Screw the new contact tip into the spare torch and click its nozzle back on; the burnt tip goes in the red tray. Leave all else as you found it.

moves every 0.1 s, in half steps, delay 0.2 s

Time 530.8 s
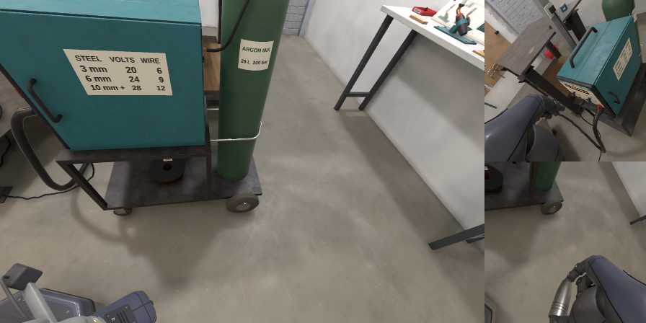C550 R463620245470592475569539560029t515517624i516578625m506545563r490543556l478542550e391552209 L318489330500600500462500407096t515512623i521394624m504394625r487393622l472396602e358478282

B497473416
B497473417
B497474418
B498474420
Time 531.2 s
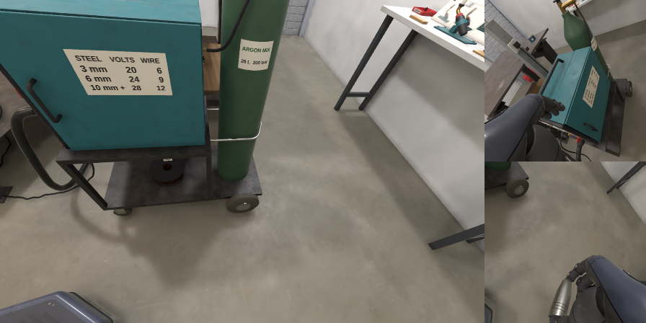C550 R478620209465592483583539540029t515517624i516578625m506545563r490543556l478542550e400552193 L360489328500600500440500420096t515512623i521394624m504394625r487393622l472396602e387478271

B498474421
B497475423
B497476425
B498477428
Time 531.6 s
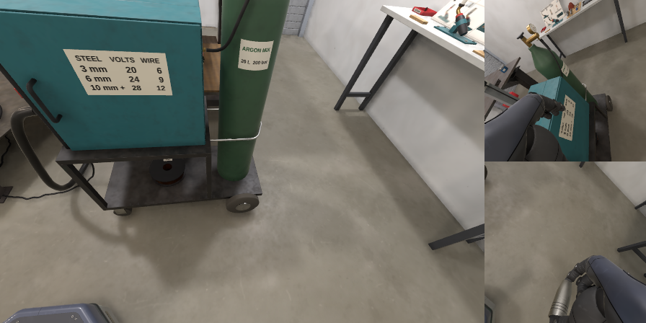C550 R484620177462592491589539522029t515517624i516578625m506545563r490543556l478542550e404552176 L395489318500600500424500435096t515512623i521394624m504394625r487393622l472396602e411478255

B498478430
B498478433
B498479436
B498480439
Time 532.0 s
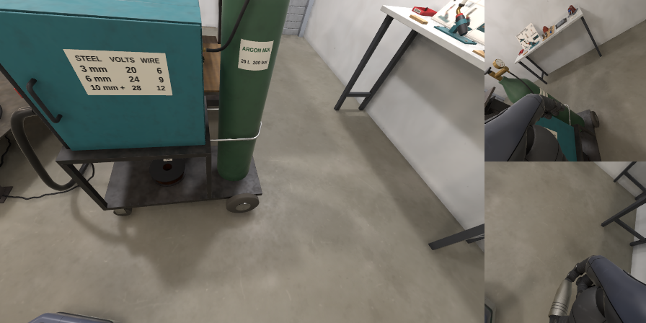C550 R481620139461592501592539499029t515517624i516578625m506545563r490543556l478542550e404552159 L430489298500600500410500456096t515512623i521394624m504394625r487393622l472396602e428478235

B499481441
B499482445
B499484449
B499485452
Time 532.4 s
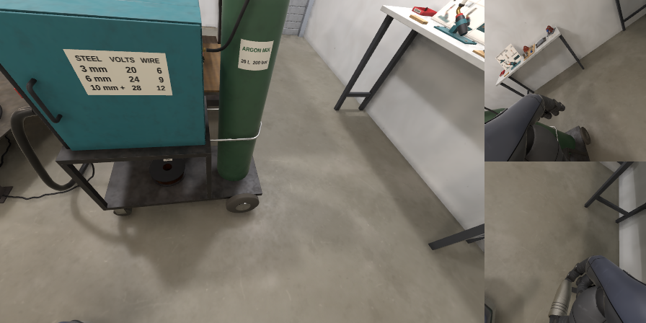C550 R475620114462592507591539484029t515517624i516578625m506545563r490543556l478542550e401552146 L450489280500600500404500472096t515512623i521394624m504394625r487393622l472396602e440478215

B499486456
B499487460
B499488464
B499489467
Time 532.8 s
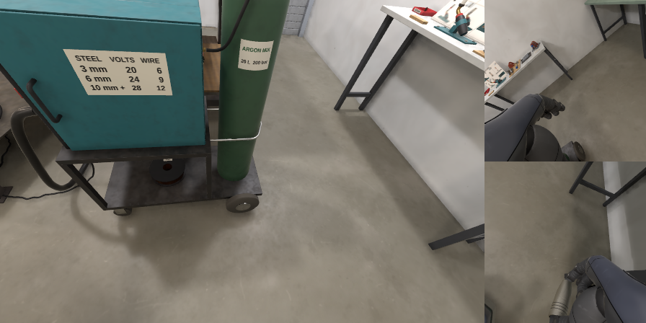C550 R466620094463592513587539470029t515517624i516578625m506545563r490543556l478542550e397552136 L466489262500600500401500486096t515512623i521394624m504394625r487393622l472396602e446478199

B499491472
B500493476
B500494480
B500495485
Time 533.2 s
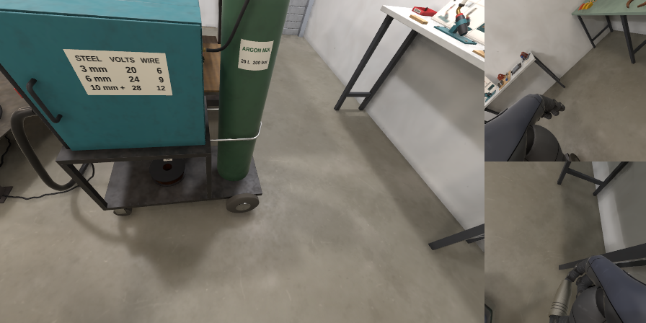C550 R457620080465592517583539461029t515517624i516578625m506545563r490543556l478542550e394552129 L476489246500600500400500497096t515512623i521394624m504394625r487393622l472396602e448478187

B500496489
B500498493
hold
B502500500
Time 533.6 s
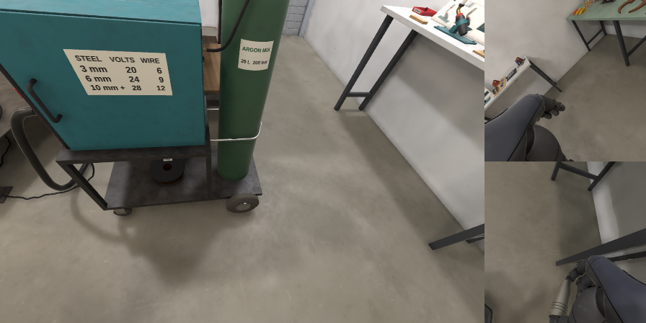C550 R453620074466592518582539457029t515517624i516578625m506545563r490543556l478542550e392552126 L479489240500600500400500501096t515512623i521394624m504394625r487393622l472396602e449478182

B506501501
B510501500
B513502500
B517502500
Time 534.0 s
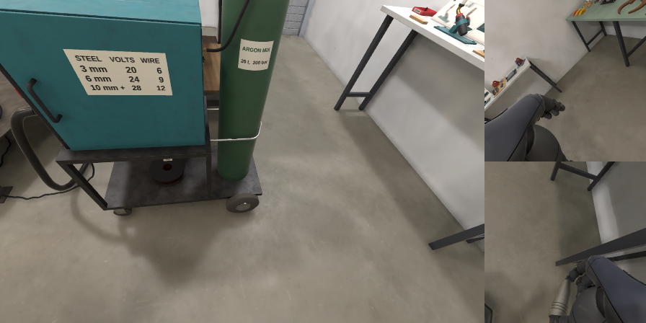C550 R454620075466592518582539457029t515517624i516578625m506545563r490543556l478542550e393552127 L480489240500600500400500502096t515512623i521394624m504394625r487393622l472396602e450478182

B521503499
B524503499
B528504499
B531504500
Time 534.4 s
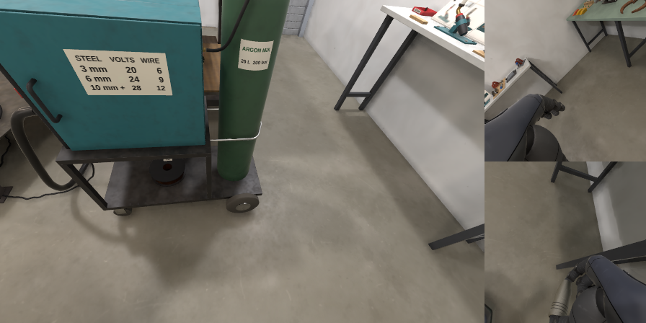C550 R462620077466592518581539457029t515517624i516578625m506545563r490543556l478542550e400552129 L488489242500600500400500502096t515512623i521394624m504394625r487393622l472396602e457478183

B535504500
B538505499
B541506499
B543506499
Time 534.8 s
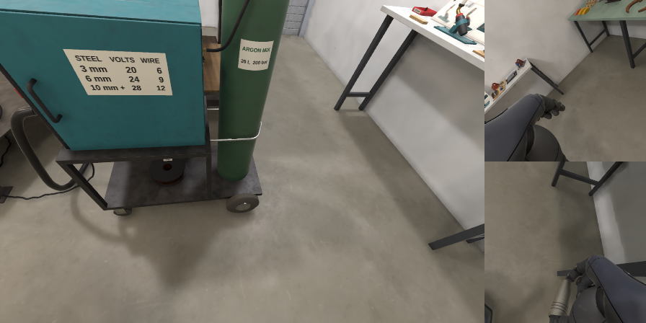C550 R476620081466592518581539457029t515517624i516578625m506545563r490543556l478542550e413552132 L502489246500600500400500502096t515512623i521394624m504394625r487393622l472396602e470478187

B546506499
B549506499
B552506499
B554507499
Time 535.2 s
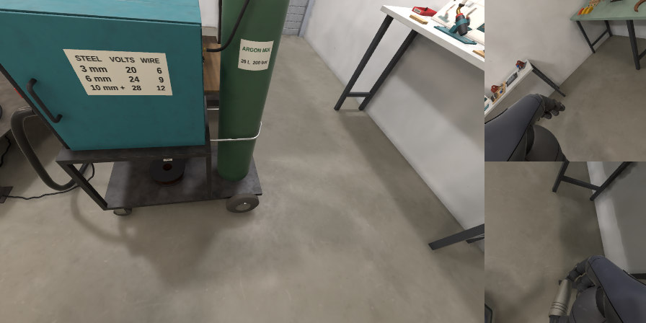C550 R494620086466592519581539457029t515517624i516578625m506545563r490543556l478542550e431552138 L522489251500600500400500502096t515512623i521394624m504394625r487393622l472396602e489478192

B555507499
B557508498
B559508498
B561508499
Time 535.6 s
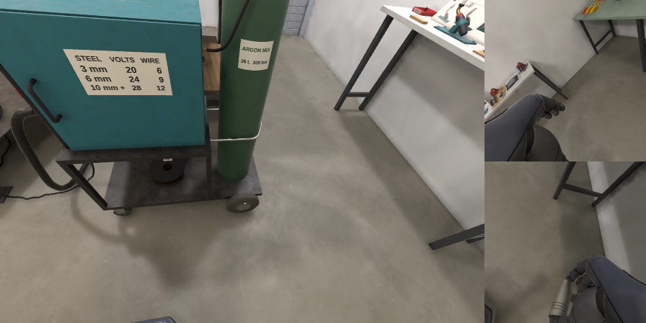C550 R517620092466592519581539456029t515517624i516578625m506545563r490543556l478542550e454552144 L545489258500600500400500503096t515512623i521394624m504394625r487393622l472396602e512478198

B562508499
B563508499
B564508499
B565508498
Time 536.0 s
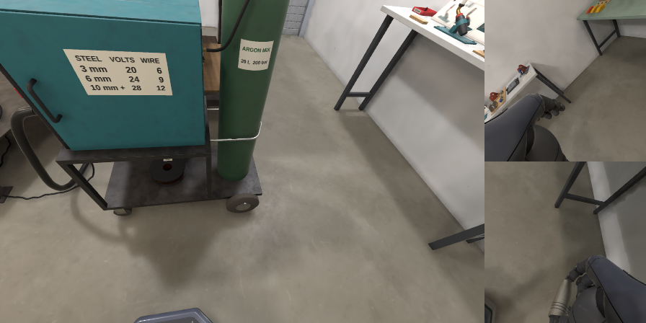C550 R543620099466592519581539456029t515517624i516578625m506545563r490543556l478542550e480552151 L572489265500600500400500503096t515512623i521394624m504394625r487393622l472396602e538478206

B565508498
B564509499
B564509499
B565508498
